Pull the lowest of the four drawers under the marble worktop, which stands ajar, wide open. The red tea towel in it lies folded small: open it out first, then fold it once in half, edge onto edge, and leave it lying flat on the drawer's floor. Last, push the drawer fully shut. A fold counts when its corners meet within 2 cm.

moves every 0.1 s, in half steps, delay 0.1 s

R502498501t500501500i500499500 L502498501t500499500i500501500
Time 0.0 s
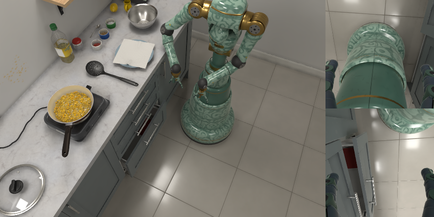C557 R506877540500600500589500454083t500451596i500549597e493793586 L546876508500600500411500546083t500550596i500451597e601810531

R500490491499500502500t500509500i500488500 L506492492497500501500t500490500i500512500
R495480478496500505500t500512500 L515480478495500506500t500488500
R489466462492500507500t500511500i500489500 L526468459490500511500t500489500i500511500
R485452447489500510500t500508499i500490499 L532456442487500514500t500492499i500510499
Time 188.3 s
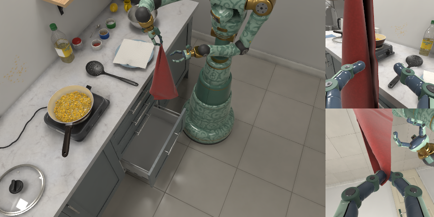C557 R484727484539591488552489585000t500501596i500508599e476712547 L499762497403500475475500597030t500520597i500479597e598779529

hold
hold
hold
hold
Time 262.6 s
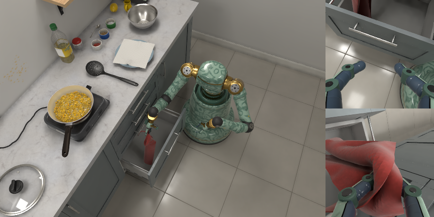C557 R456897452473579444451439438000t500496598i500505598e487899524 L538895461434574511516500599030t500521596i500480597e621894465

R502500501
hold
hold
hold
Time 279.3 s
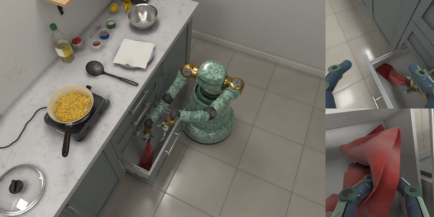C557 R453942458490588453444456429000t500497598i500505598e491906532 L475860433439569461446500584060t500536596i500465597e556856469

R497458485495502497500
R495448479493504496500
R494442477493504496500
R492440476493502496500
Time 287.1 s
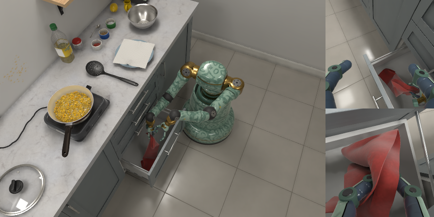C557 R461928462500587451438462432000t500497598i500505598e491908536 L475860432439569461446500584060t500536596i500465597e556856468

R496484498526492502500
R496482498532490503500
R495480497535490503500
R495478497535490503500
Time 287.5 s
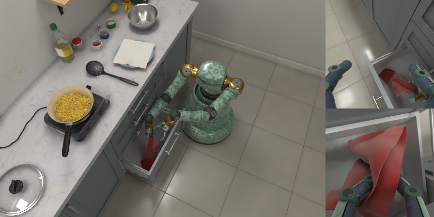C557 R459925462501596472443477421000t500497598i500505598e487901528 L475860433439569461446500584060t500536596i500465597e556856468

R496478498535490503500
R497480496535490503500
R497482496534490504500
R497482496532490503500
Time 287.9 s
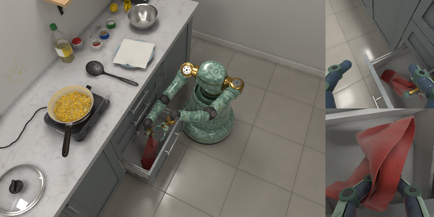C557 R458922461500600498450498413000t500497598i500505598e485891518 L475860432439569461446500584060t500536596i500465597e556856468

R496484498523492503500
R500490500515494501500
R501494503
R501494503502500501500
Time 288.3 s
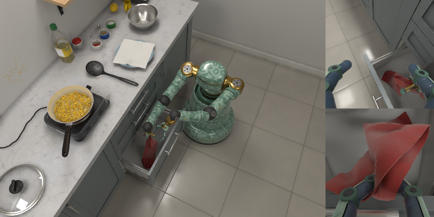C557 R457920461498599511454509412000t500499597i500506598e485886513 L475860433439569461446500584060t500536596i500465597e556856468

hold
hold
hold
R504498502
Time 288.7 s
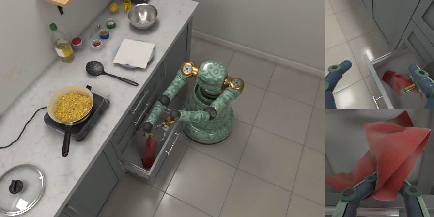C557 R457919461498599511454509412000t500499597i500506599e485886513 L475860433439569461446500584060t500536596i500465597e556856468

hold
Rt500520486
hold
hold
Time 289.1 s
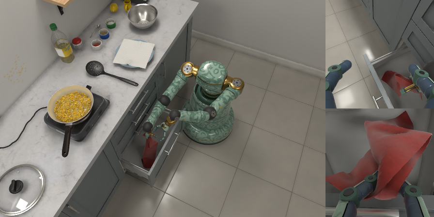C557 R457920461498599511454509412000t500499597i500506599e485886513 L475860433439569461446500584060t500536596i500465597e556856468

hold
hold
hold
hold
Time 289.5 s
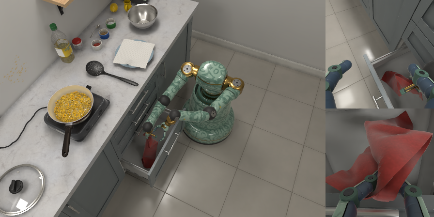C557 R457919461498599511454509412000t500499597i500506599e485886513 L475860433439569461446500584060t500536596i500465597e556856468

hold
hold
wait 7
R501482494495506502500 L504488505
R500466487489512503500 L504478505
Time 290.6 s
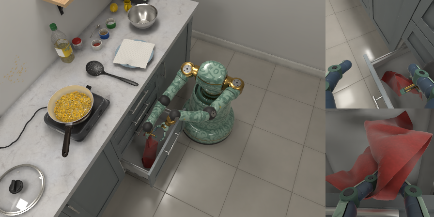C557 R457918460498600509452507412000t500499597i500506599e485885513 L475859433439569461446500584060t500536596i500465597e556855469

R500456482486516504500 L506474506
R499452481485518503500 L506472506
R499454481485524503500 L506474506
R499462484487532502500 L505480507
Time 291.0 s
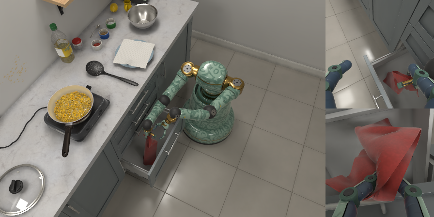C557 R456909456496600499440497420000t500499597i500506599e485883512 L475853434439569461446500584060t500536596i500465597e555852469

R502476488491544500500 L504486505
R501488494492556498500
R502492496493562496500
R502494496493564496500
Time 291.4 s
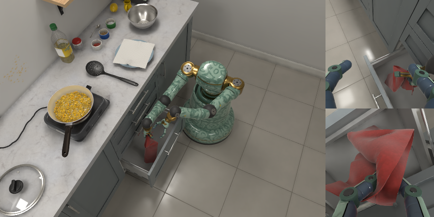C557 R456906454496600495414494449000t500499597i500506599e486882510 L476852434439569461446500584060t500536596i500465597e555851469

R502494496495566497500
R504494497493568496500
R502494496493568496500
R502494496494566494500
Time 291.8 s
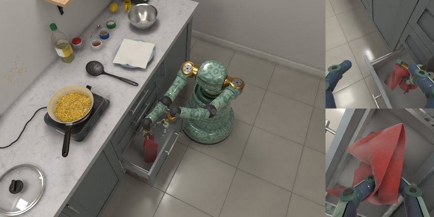C557 R456905452496600492400496498000t500499597i500506599e488882508 L476852434439569461446500584060t500536596i500465597e555851469

R501496494494566494500
R499496493494566494500
R498498495492566494500
R499498493491566495500
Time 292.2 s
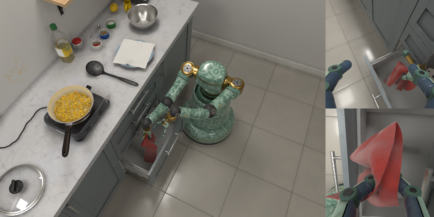C557 R456905451496599489411502546000t500499597i500506599e491882506 L476852434439569461446500584060t500536596i500465597e555851469

R499498493491566495500
R499498493492566494500
R497498492492566494500
R497498492492566494500
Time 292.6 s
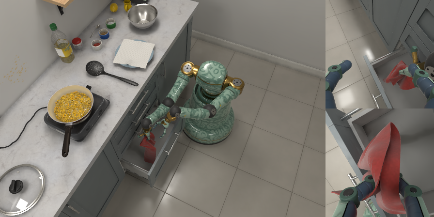C557 R455905448494599485445509583000t500499597i500506599e493881504 L476852434439569461446500584060t500536596i500465597e555851469

R498498495492562494500
R498498495492556494500
R500496496494546494500
R500498496497534496500
